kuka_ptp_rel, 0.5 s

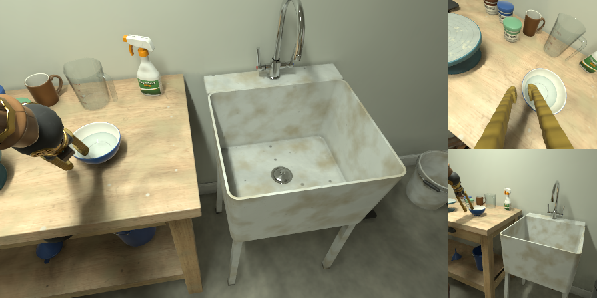R joints -34 6 137 68 16 63, 506 430 949, 26 49 -83, 96 -9 25, 34. Camera 297 -242 1626, 53 38 -76, 58 -81 0

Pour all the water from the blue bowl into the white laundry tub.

PTP_REL {A1 -0.42, A2 1.43, A3 -0.10, A4 4.45, A5 -0.64, A6 -4.25}
GRIP(32.4)
